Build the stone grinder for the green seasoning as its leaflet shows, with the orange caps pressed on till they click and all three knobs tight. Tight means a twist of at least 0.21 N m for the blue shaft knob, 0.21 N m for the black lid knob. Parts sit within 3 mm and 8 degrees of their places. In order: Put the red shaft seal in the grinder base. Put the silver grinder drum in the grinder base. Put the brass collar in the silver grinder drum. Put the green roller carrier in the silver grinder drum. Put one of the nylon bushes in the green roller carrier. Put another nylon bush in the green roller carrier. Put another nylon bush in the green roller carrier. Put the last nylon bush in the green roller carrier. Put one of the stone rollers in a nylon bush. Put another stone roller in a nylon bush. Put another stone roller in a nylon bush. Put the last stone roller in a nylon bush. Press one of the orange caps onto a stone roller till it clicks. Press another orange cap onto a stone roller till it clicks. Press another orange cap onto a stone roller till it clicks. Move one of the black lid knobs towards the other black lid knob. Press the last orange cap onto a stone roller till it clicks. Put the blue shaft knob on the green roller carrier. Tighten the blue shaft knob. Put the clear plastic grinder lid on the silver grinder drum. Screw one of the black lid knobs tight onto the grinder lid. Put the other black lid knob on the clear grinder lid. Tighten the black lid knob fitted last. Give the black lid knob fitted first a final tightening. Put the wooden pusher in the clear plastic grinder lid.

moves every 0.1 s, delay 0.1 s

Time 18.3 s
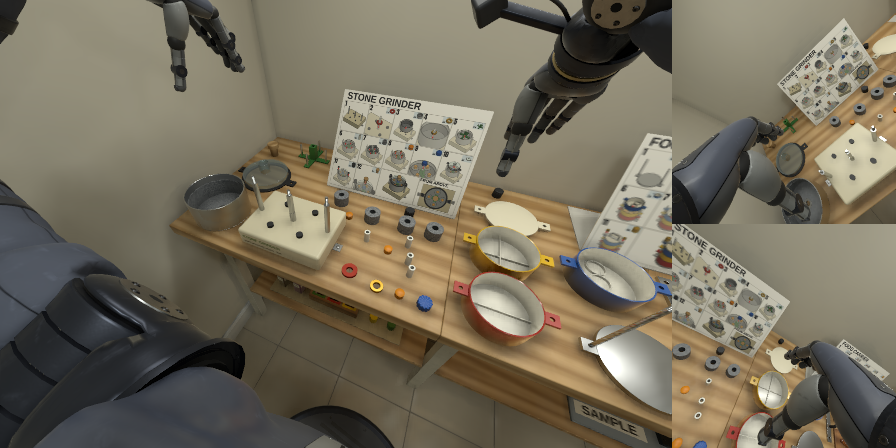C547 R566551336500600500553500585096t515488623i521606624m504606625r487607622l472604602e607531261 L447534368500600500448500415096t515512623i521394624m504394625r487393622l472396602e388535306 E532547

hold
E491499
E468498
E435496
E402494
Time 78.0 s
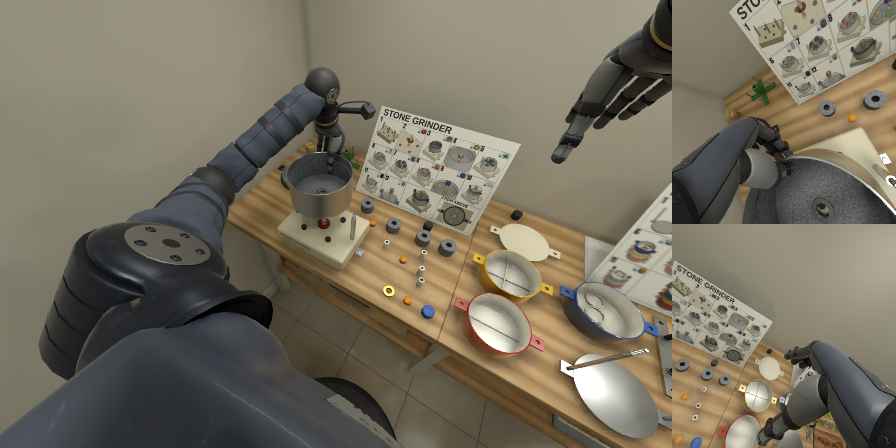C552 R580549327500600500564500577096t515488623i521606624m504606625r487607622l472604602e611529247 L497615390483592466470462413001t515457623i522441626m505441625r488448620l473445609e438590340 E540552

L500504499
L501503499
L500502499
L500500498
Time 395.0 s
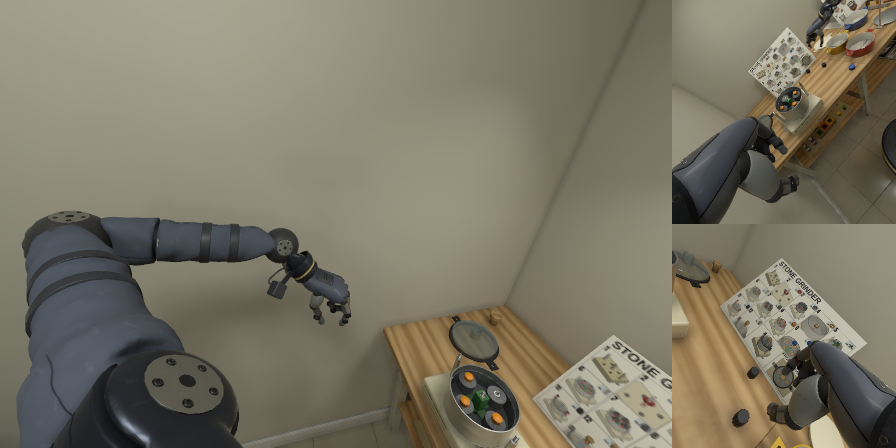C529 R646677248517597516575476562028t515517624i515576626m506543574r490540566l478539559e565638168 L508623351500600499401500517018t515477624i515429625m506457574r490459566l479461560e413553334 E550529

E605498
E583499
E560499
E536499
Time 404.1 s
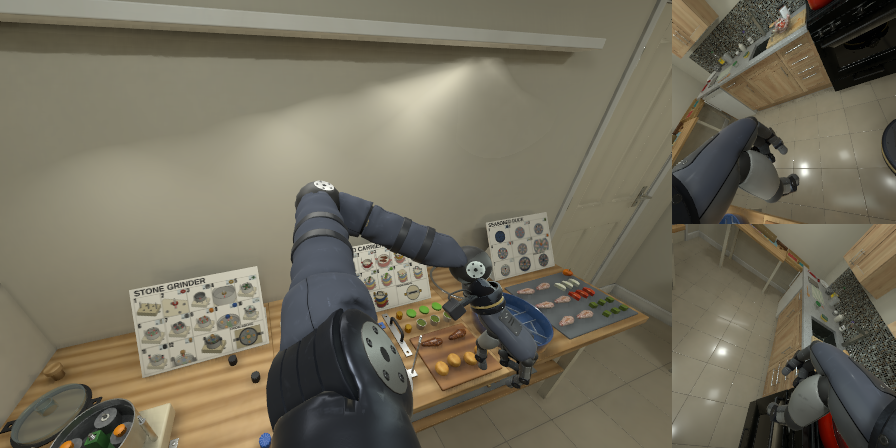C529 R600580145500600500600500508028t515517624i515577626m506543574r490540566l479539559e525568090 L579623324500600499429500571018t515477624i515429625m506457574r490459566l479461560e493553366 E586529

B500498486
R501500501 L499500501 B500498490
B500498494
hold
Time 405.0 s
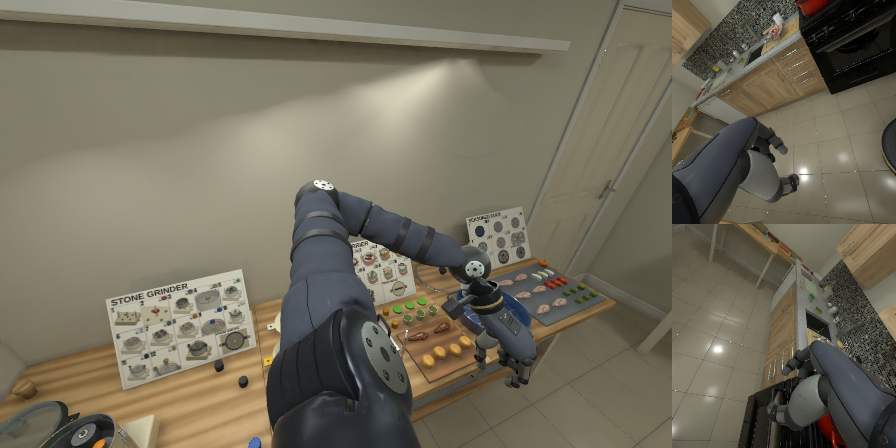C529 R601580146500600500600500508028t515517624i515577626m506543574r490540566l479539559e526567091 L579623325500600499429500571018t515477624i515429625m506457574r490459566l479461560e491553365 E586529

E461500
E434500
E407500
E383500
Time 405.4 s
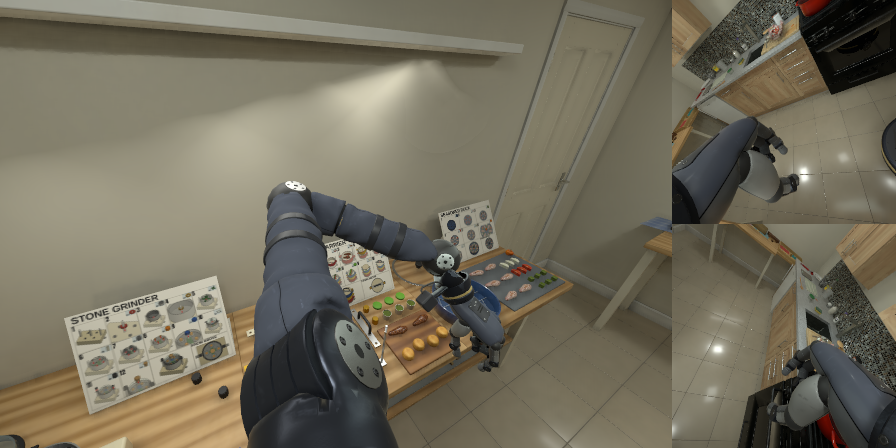C529 R611580160500600500598500521028t515517624i515577626m506543574r490540566l479539559e545567095 L565623334500600499420500561018t515477624i515429625m506457574r490459566l479461560e473553363 E578529

E363500
E346500
E334500
E327500
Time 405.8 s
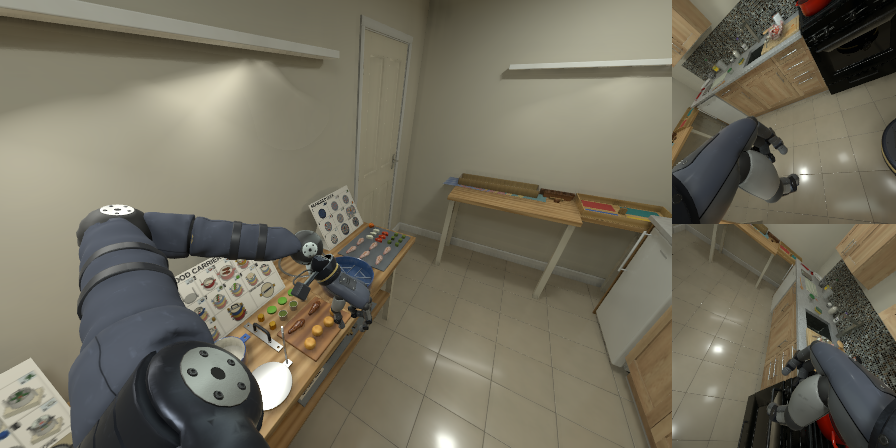C529 R630580228500600500572500570028t515517624i515577626m506543574r490540566l479539559e608567138 L499623351500600499400500509018t515477624i515429625m506457574r490459566l479461560e405553327 E546529

E325500
E328500
E337500
E351500
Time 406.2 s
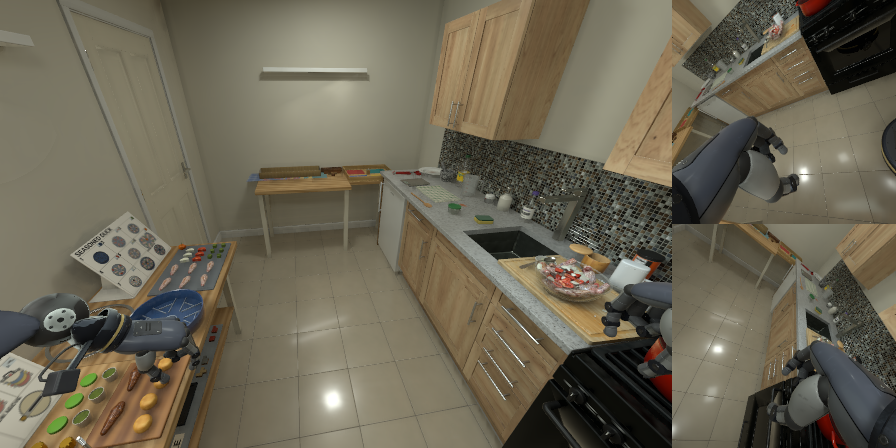C529 R595580316500600500504500600028t515517624i515577626m506543574r490540566l479539559e640567236 L414623316501600500421500438018t515477624i515429625m506457574r490459566l479461560e363553234 E503529

E369500
E391500
E417500
E445500
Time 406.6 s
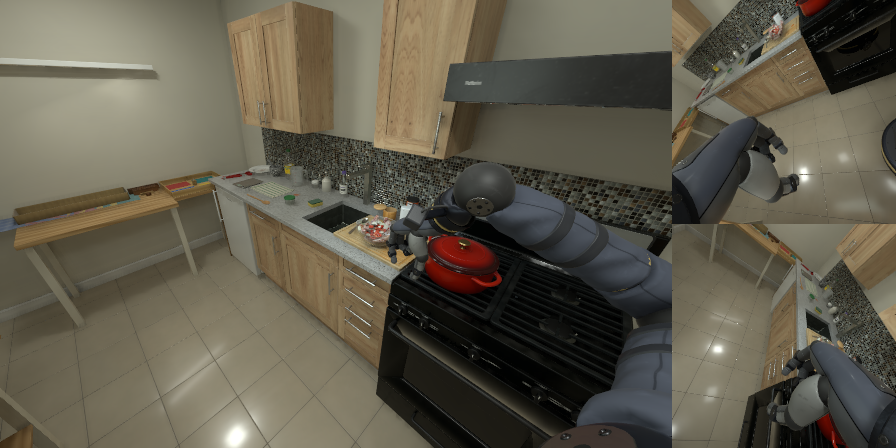C529 R528580353500600500447500585028t515517624i515577626m506543574r490540566l479539559e611567313 L379623250501600500470500405018t515477624i515429625m506457574r490459566l479461560e384553154 E468529

hold
hold
hold
hold
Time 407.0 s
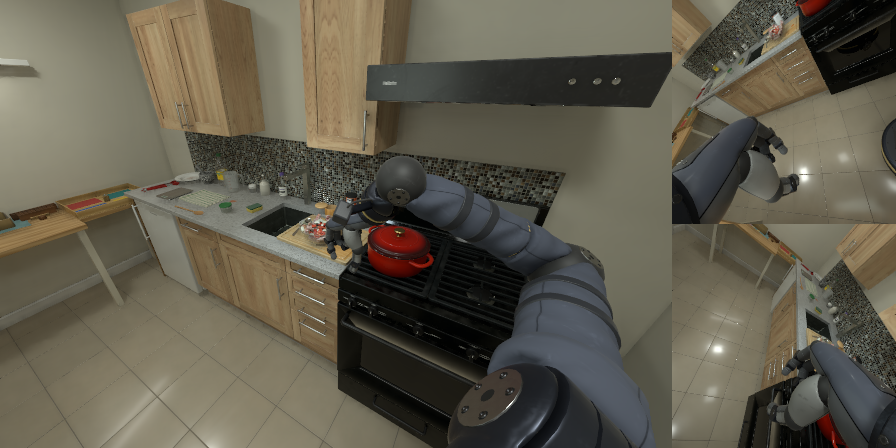C529 R503580356500600500432500573028t515517624i515577626m506543574r490540566l479539559e593567332 L377623227501600500489500401018t515477624i515429625m506457574r490459566l479461560e400553133 E457529

hold
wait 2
B501500500
B505500500
B510500500
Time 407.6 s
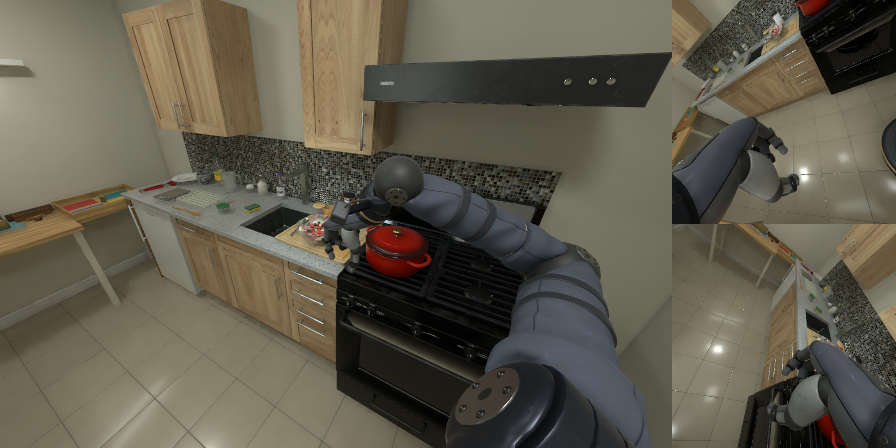C529 R503580356500600500431500573028t515517624i515577626m506543574r490540566l479539559e592567333 L377623227501600500489500401018t515477624i515429625m506457574r490459566l479461560e400553133 E457529

B516500502
B521500503
B527500504
B532500504
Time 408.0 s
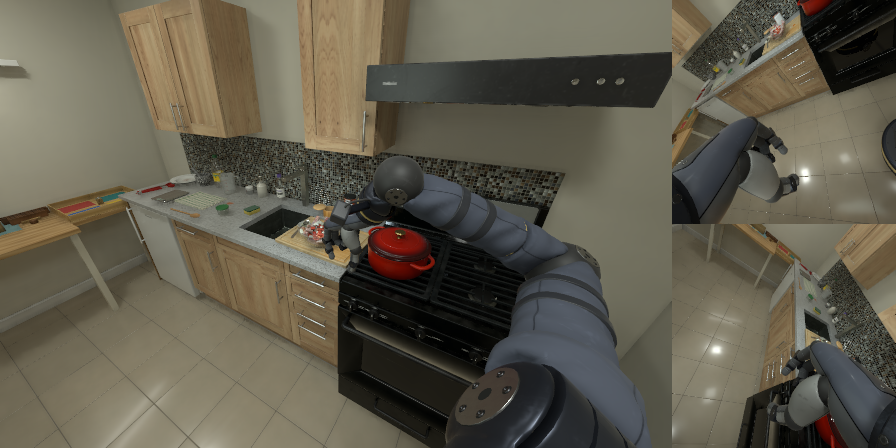C529 R503580356500600500431500573028t515517624i515577626m506543574r490540566l479539559e592567333 L377623227501600500489501401018t515477624i515429625m506457574r490459566l479461560e400553133 E457529

B537501504
B542501504
B547501503
B551501502
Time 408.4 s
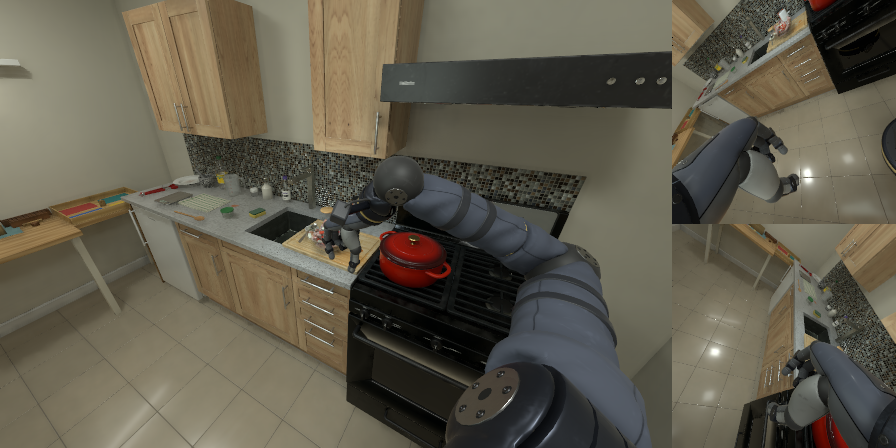C529 R503580356500600500431500573028t515517624i515577626m506543574r490540566l479539559e594567331 L377623227501600501489501401018t515477624i515429625m506457574r490459566l479461560e401553132 E457529

B555501501
B558501500
B562501500
B565501499
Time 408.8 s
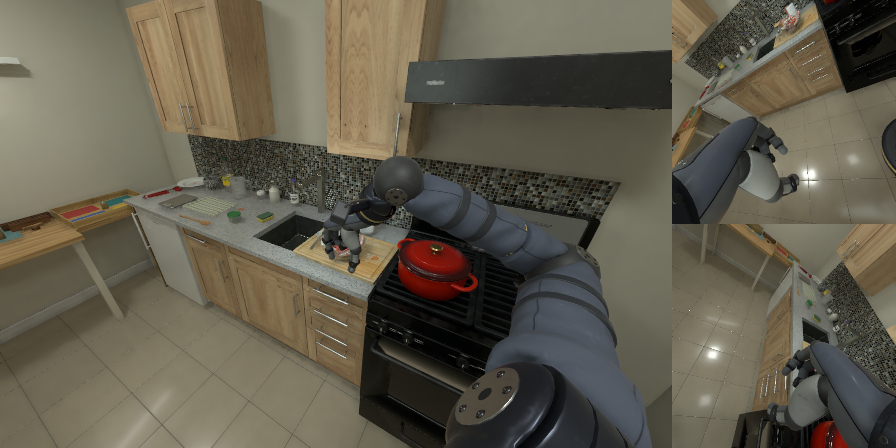C529 R503580356500600500431500573028t515517624i515577626m506543574r490540566l479539559e595567330 L377623227501600500489500401018t515477624i515429625m506457574r490459566l479461560e402553131 E457529

B567501498
B569500498
B571500498
B573500499
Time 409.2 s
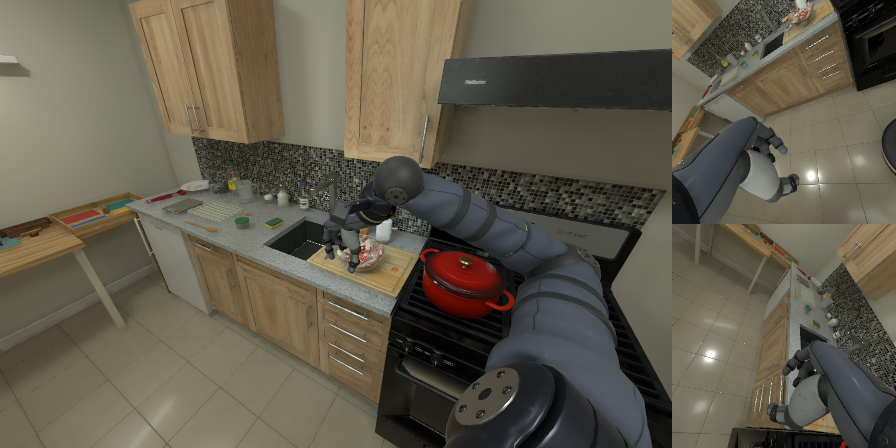C529 R503580356500600500431500573028t515517624i515577626m506543574r490540566l479539559e595567330 L377623227501600500489500401018t515477624i515429625m506457574r490459566l479461560e403553130 E457529

B574500500
B574500499
B574500499
B573500499
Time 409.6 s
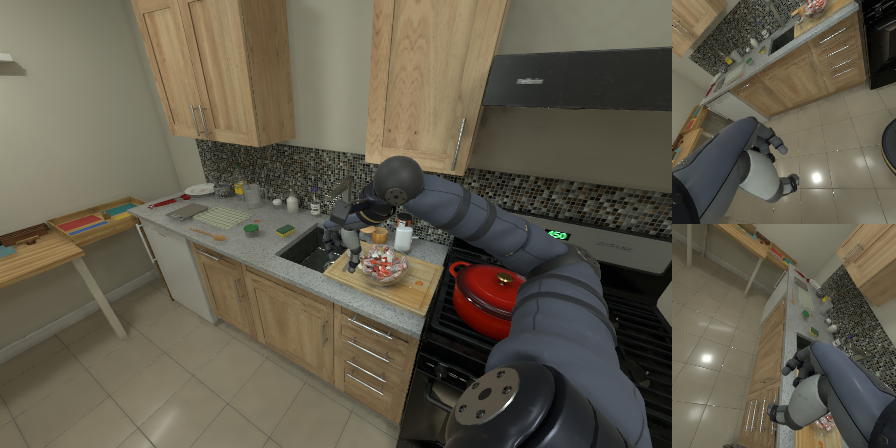C529 R503580356500600500431500573028t515517624i515577626m506543574r490540566l479539559e595567329 L377623227501600500489500401018t515477624i515429625m506457574r490459566l479461560e403553130 E457529

B572500500
B571500500
B570500500
B567500500
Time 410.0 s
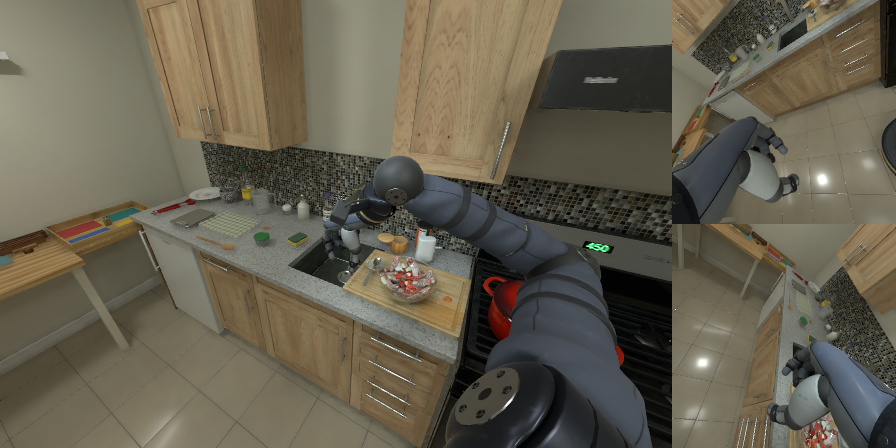C529 R503580356500600500431500573028t515517624i515577626m506543574r490540566l479539559e595567330 L377623227501600500489500401018t515477624i515429625m506457574r490459566l479461560e403553130 E457529

B565500500
B562500499
B558500499
B554500500
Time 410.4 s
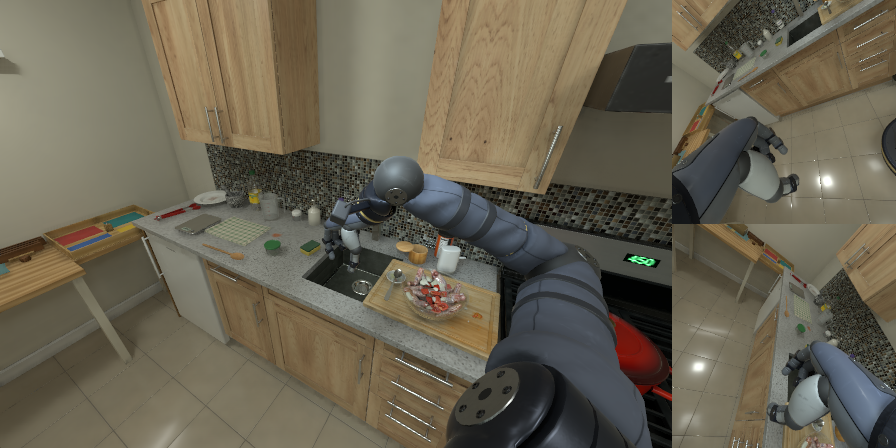C529 R503581356500600500431500573028t515517624i515577626m506543574r490540566l479539559e595567330 L377623227501600500489500401018t515477624i515429625m506457574r490459566l479461560e403553130 E457529

B551500500
B547500500
B542500500
B537500500
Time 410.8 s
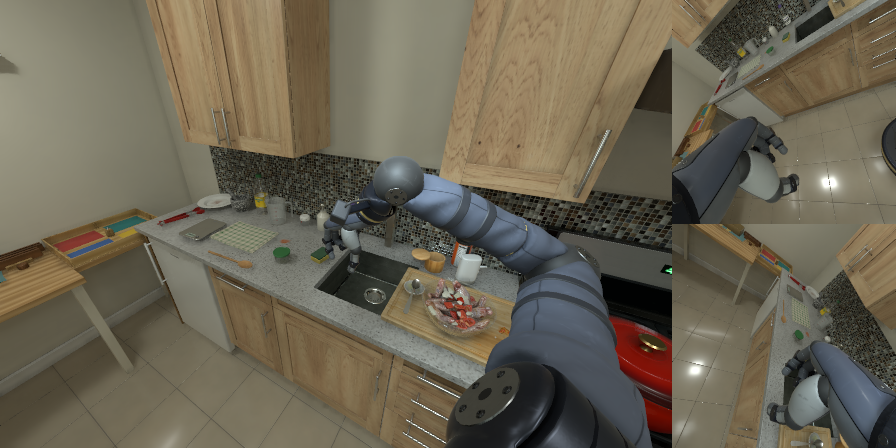C529 R503581356500600500431500573028t515517624i515577626m506543574r490540566l479539559e593567332 L377623227501600500489500401018t515477624i515429625m506457574r490459566l479461560e401553133 E457529

B532500499
B527500499
B521500500
B516500500
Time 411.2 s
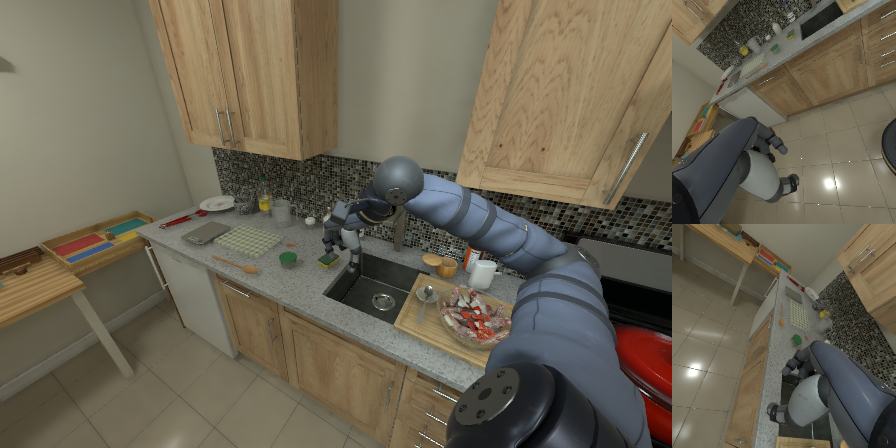C529 R503581356500600500431500573028t515517624i515577626m506543574r490540566l479539559e594567331 L377623227501600500489500401018t515477624i515429625m506457574r490459566l479461560e401553132 E457529

B510500500
B505500500
B501500502
B501500507
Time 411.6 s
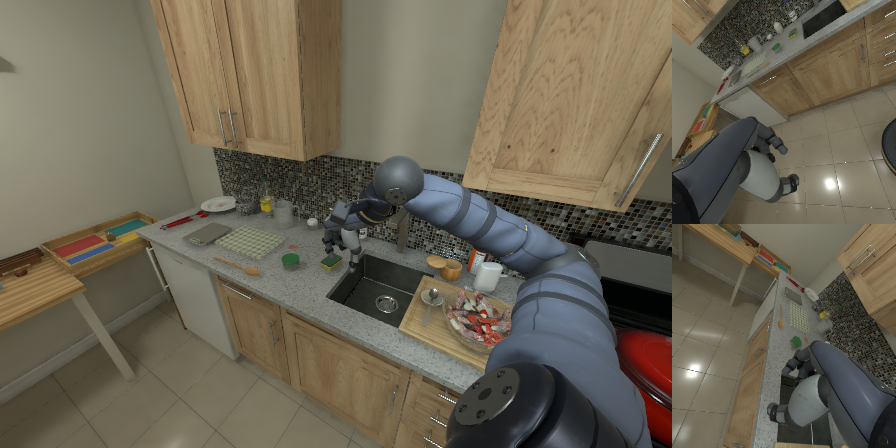C529 R503581356500600500431500573028t515517624i515577626m506543574r490540566l479539559e593567332 L377623227501600500489500401018t515477624i515429625m506457574r490459566l479461560e401553133 E457529

B501500514
B502500521
B503500527
R498500500 B504500532
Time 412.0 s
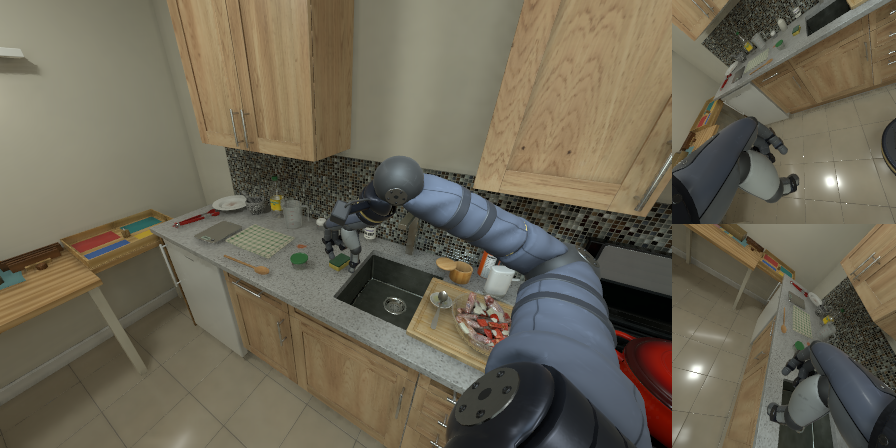C529 R503580356500600500431500573028t515517624i515577626m506543574r490540566l479539559e593567331 L377623227501600500489500401018t515477624i515429625m506457574r490459566l479461560e399553134 E457529

L499500499 B505500538
L500500498 B505500544
B506501549
R499500500 B506501554
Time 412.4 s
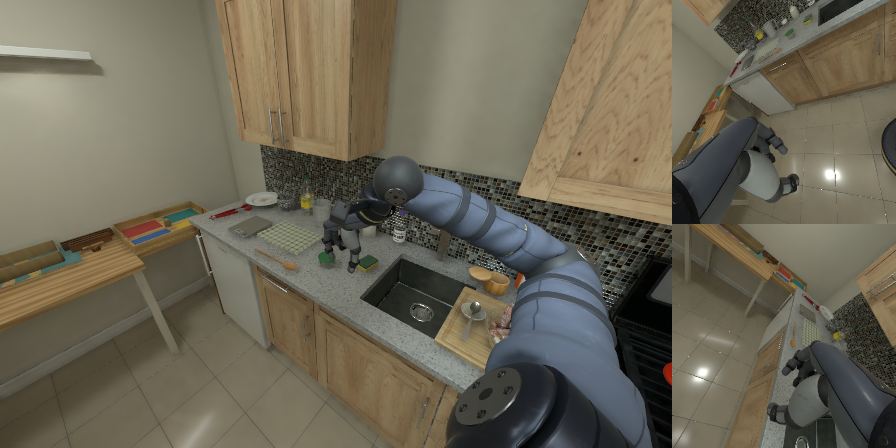C529 R503580356500600500431500573028t515517624i515577626m506543574r490540566l479539559e594567331 L377623226501600500489500401018t515477624i515429625m506457574r490459566l479461560e399553135 E457529

B507501558
B508501563
B508501567
R499500499 L500500499 B508501571
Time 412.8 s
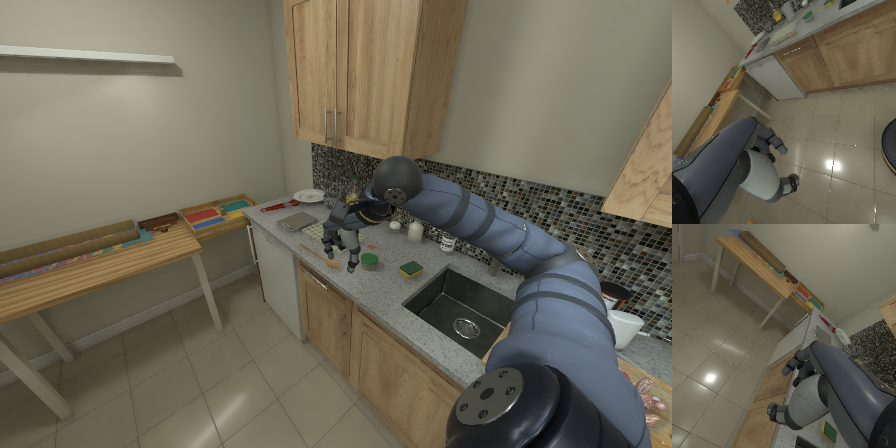C529 R503580356500600500431500573028t515517624i515577626m506543574r490540566l479539559e595567330 L377623226501600500489500401018t515477624i515429625m506457574r490459566l479461560e398552135 E457529

B509501574
B510501577
B510501579
B509501581
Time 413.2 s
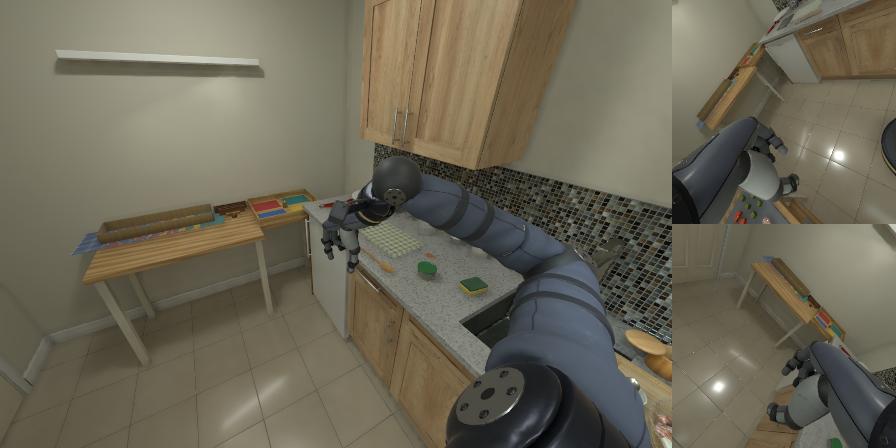C529 R503581356500600500431500573028t515517624i515577626m506543574r490540566l479539559e592567333 L377623226501600500489500401018t515477624i515429625m506457574r490459566l479461560e400552133 E457529

B510501583
B510501584
B510501584
B510501585
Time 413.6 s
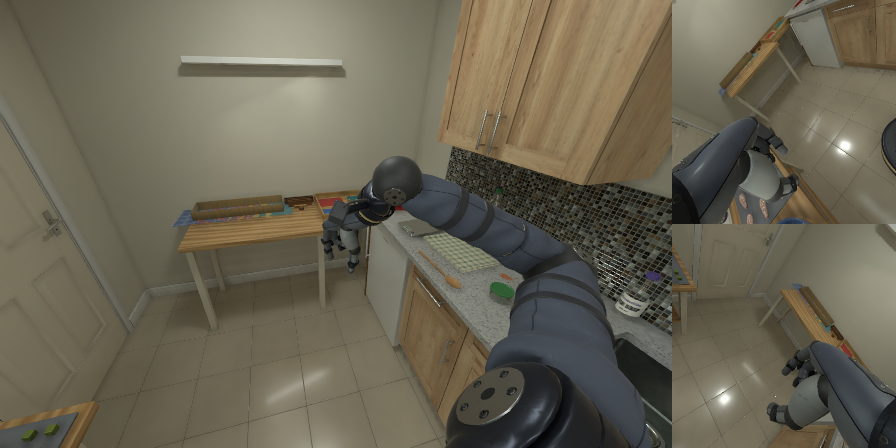C529 R503581356500600500431500573028t515517624i515577626m506543574r490540566l479539559e596567330 L377623226501600500489500401018t515477624i515429625m506457574r490459566l479461560e398552136 E457529

B510501585
B510501584
B510501582
B510501581
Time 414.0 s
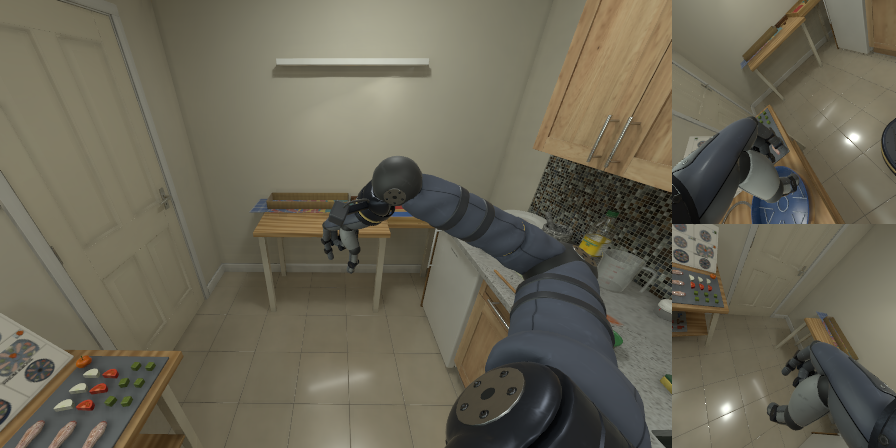C529 R503581356500600500431500573028t515517624i515577626m506543574r490540566l479539559e592567333 L377623226501600500489500401018t515477624i515429625m506457574r490459566l479461560e401552133 E457529

B509501579
B509501576
B508501573
B508501570
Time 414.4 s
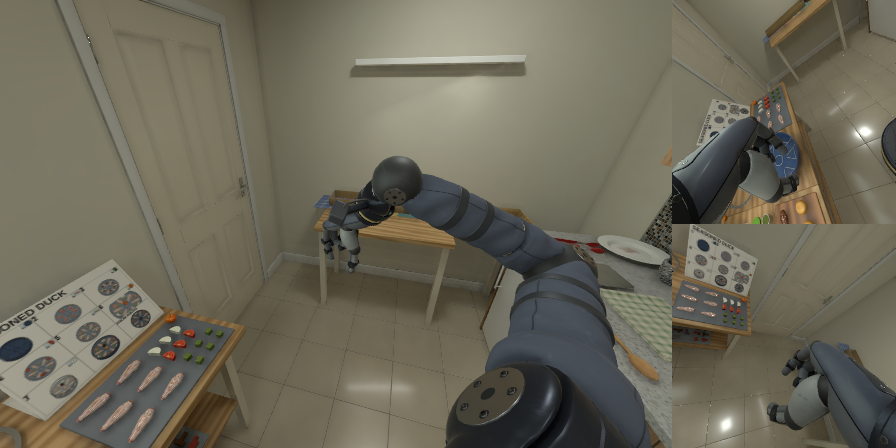C529 R503581356500600500431500573028t515517624i515577626m506543574r490540566l479539559e595567330 L377623226501600500489500401018t515477624i515429625m506457574r490459566l479461560e399552135 E457529

B508501566
B508501562
B507501557
B506501553
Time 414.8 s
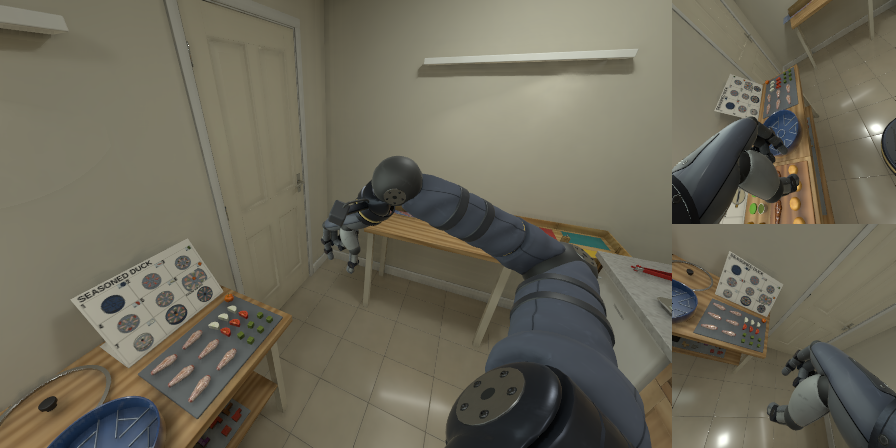C529 R503581356500600500431500573028t515517624i515577626m506543574r490540566l479539559e595567331 L377623226501600500489501401018t515477624i515429625m506457574r490459566l479461560e399552135 E457529

B505501548
L501499500 B505501543
R502499500 B504501536
L500500501 B503501530
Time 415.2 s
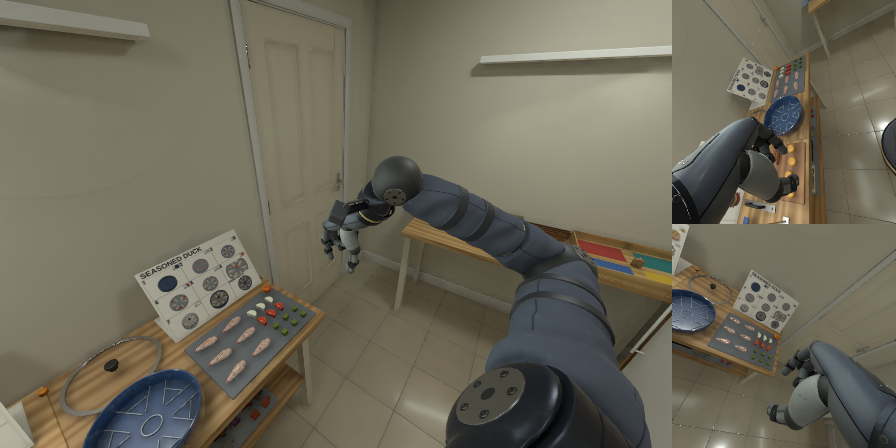C529 R503580356500600500431500573028t515517624i515577626m506543574r490540566l479539559e594567332 L377623226501600500489501401018t515477624i515429625m506457574r490459566l479461560e400552134 E457529

B503501525
B502501520
B501501513
R501500500 L501500501 B501501506
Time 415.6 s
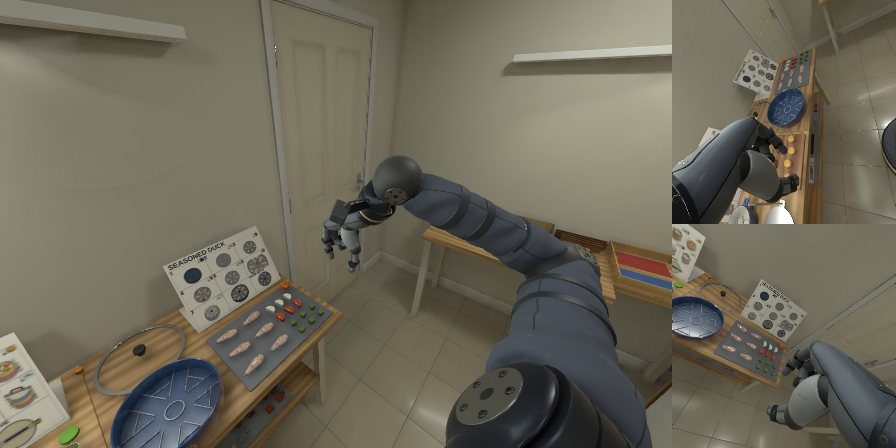C529 R503580356500600500431500573028t515517624i515577626m506543574r490540566l479539559e593567332 L377623226501600500489500401018t515477624i515429625m506457574r490459566l479461560e400552133 E457529

hold
R501500500
hold
hold
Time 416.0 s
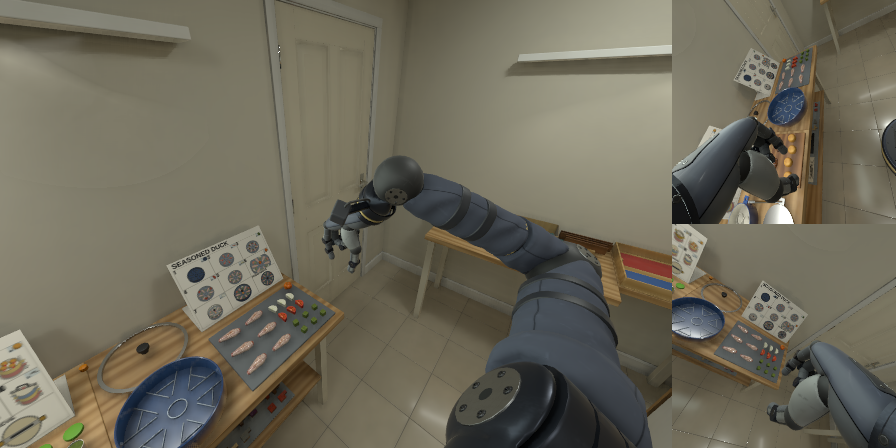C529 R503580356500600500431500573028t515517624i515577626m506543574r490540566l479539559e592567332 L377623227501600500489500401018t515477624i515429625m506457574r490459566l479461560e400553133 E457529

hold
B500500500 E503502
E520510
E551524
E585540
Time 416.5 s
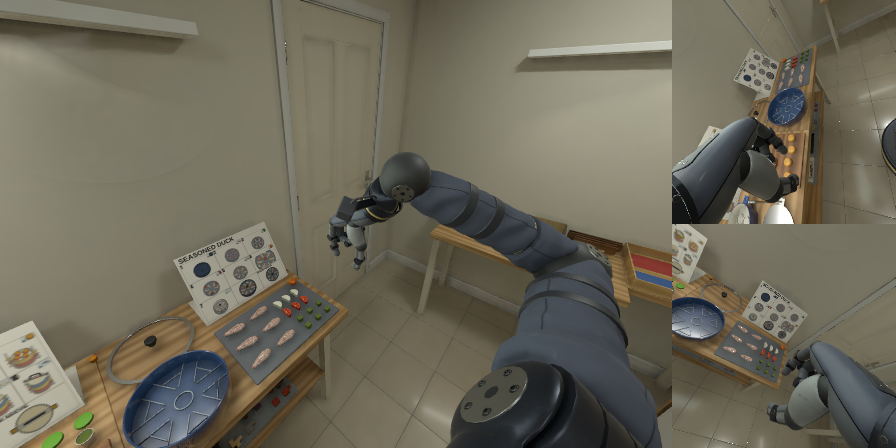C531 R513580356500600500437500578028t515517624i515577626m506543574r490540566l479539559e600566325 L378622236501600500481500402018t515477624i515429625m506457574r490459566l479461560e393552141 E461531

E610552
E621556
E613553
E589541
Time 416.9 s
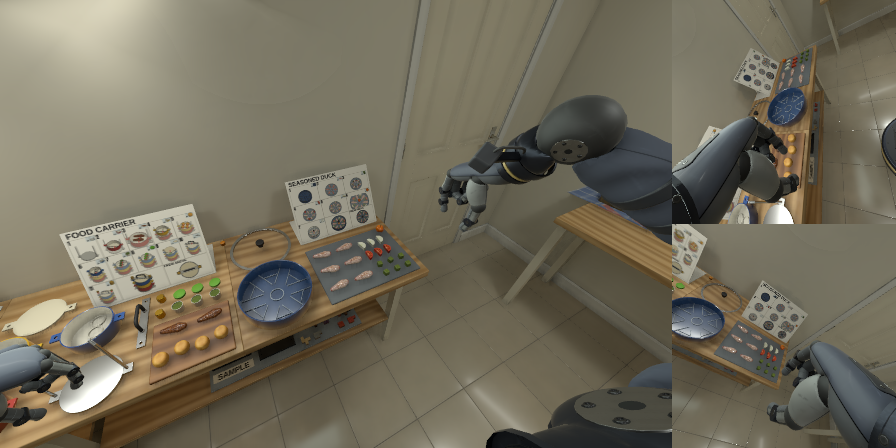C542 R565575341500600500475500597028t515517624i515577626m506543574r490540566l479539559e632562277 L392618288501600500442500418018t515477624i515429625m506457574r490459566l479461560e367548195 E486542

E554525
hold
hold
hold
